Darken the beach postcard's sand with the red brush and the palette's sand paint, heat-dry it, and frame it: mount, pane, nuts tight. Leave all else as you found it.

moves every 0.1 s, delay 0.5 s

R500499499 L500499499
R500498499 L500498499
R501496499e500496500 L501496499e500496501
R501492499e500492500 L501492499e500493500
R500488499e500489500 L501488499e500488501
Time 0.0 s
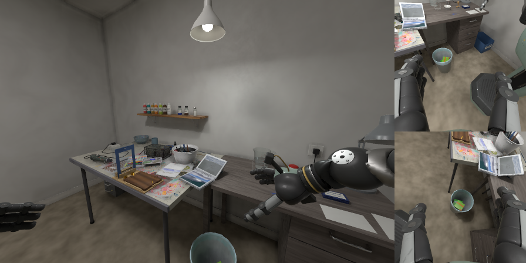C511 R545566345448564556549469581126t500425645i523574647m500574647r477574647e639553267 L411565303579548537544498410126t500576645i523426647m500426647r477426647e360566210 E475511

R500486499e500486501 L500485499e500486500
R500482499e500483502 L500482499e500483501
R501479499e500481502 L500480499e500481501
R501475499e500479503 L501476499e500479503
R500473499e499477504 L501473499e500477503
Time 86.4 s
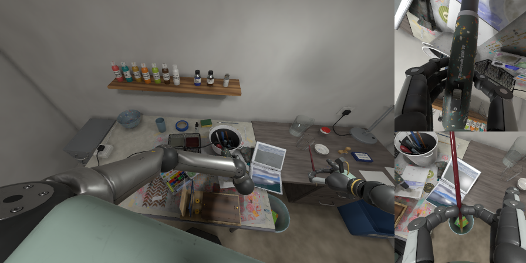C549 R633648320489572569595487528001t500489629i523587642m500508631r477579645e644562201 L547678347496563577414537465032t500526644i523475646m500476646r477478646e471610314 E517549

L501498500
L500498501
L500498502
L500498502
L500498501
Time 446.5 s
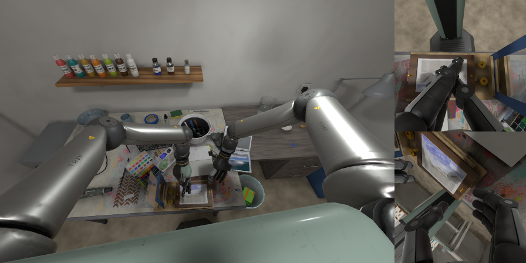C552 R525687317471582450569554548045t500467645i523531647m500531646r477531647e586568326 L484683301502582443400501497000t500478643i523497654m500468658r477488656e436579309 E491552

R495498500494534480500t500495500i500504500m500504500r500504500 L479469502498477496500
R496498500494535481500t500498500i500501500m500501500r500501500 L477471502498476496500
R496498500494536482500t500495500i500504500m500504500r500504500 L474474502497476496500
R496498500494535482500t500498500i500502500m500501500r500502500 L471478503498477497500
R496499500494535483500t500496500i500505500m500504500r500505500 L468482504498477497500
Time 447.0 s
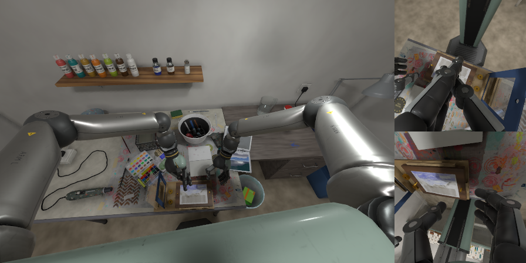C552 R525685317473586457596524487055t500463645i523536647m500536646r477536646e594572322 L483658302533579449412506453000t500478643i523497654m500468658r477490656e403569302 E491552

R495499500495536483500t500493500i500507500m500507500r500507500e497505500 L464486504498477496500
R496499500496537483500t500492500i500508500m500509500r500508500e497504500 L461492504498477496500
R496498501496537484500t500493500 L458496505498476497500
R496498500496537485500 L458499505498477497500
R497499500496538485500 L457499506499477497500
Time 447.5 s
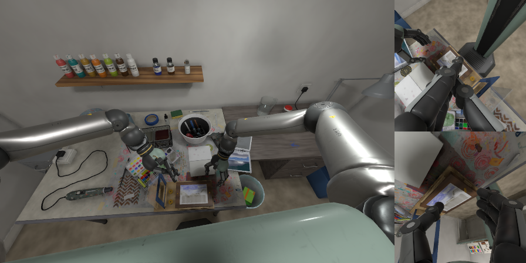C552 R523685318477590464569489428062t500459645i523539647m500539646r477539646e596575321 L469645304557575467441509420000t500478643i523497654m500468658r477490656e376567279 E491552

R496499500496538486500 L456499505499476497500
R496499500497538487500 L458499505499477497500
R497498500497538488500 L465500504499481497500
R497498501497538488500e497504500 L474500503499486498500
R498499501498539488500 L486500502499492499500
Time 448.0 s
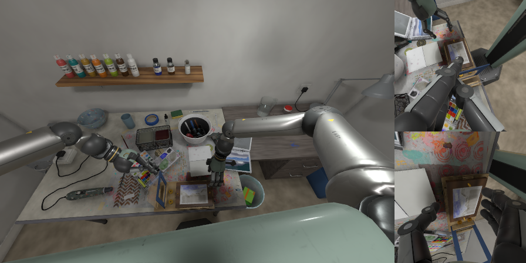C552 R521684319482594471500471404078t500451645i523547647m500547646r477547647e595579320 L446642308570571493482508402000t500478643i523497654m500468658r477490656e361565251 E491552

R497499501499539489500
R497499500499540490500
R496499500499539491500
R496498500499540491500e493505501
R497498500499539492500
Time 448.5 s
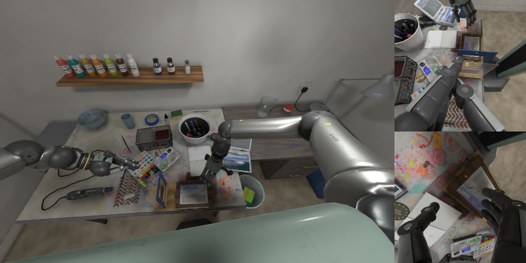C552 R519684320485597478432474431078t500451645i523547647m500547646r477547646e594582320 L429642311572568513512506401000t500478643i523497654m500468658r477490656e358561234 E491552

R497498501500540492500
R497499500500540493500
R497499500501539494500
R497499500501539494500e490498505
R497499500501541494500e489494507
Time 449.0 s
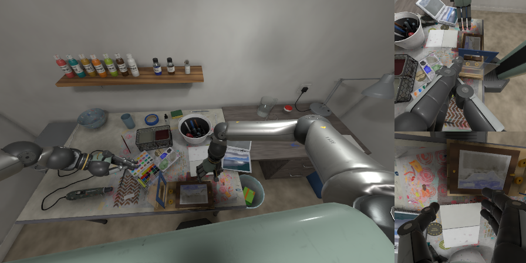C552 R517683321489598486401488490078t500451645i523547647m500547646r477547646e592586319 L429642311572568513513506401000t500478643i523497654m500468658r477490656e357561234 E491552

R496498501502541495500e488492508 L501499499
R497499500502540495500e488497506
R497498501502538496500e487501504
R497499499502533496500e487496506
R499499500502525497500
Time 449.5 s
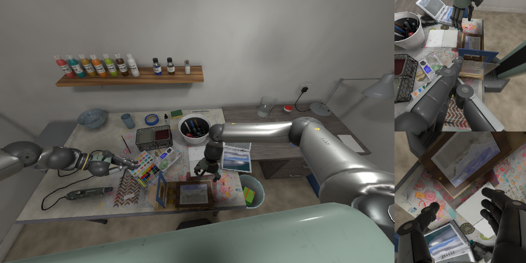C552 R515683321494600493420499560078t500451645i523547647m500547646r477547646e589588319 L429642311572568513513506401000t500478643i523497654m500468658r477490656e357561234 E491552

R500499500501514498500e493496504
hold
hold
hold
hold
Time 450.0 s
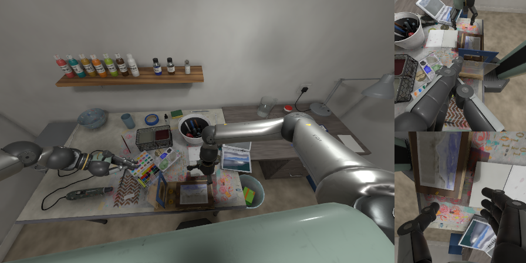C552 R513683322500600500479500598078t500451645i523547647m500547646r477547646e582586323 L430643311572568513513506401000t500478643i523497654m500468658r477490656e358561234 E491552

hold
R502500499 L503499500
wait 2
R501499499
hold
L501498499
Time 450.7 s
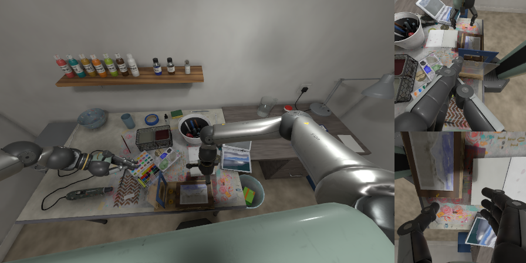C552 R513683322501600500483500599078t500451645i523547647m500547646r477547646e581585323 L430642311572568513513506401000t500478643i523497654m500468658r477490656e358561234 E491552

R501495499e501495500 L501494499e500493502
R501487499e501488500 L501487499e500485503
R501480499e501481500 L501480499e500481502
R501480499e500480500 L502479499e500481502
R501484499e500484500 L502484499e500484502
R501492499e500492500 L501492499e500492502
hold
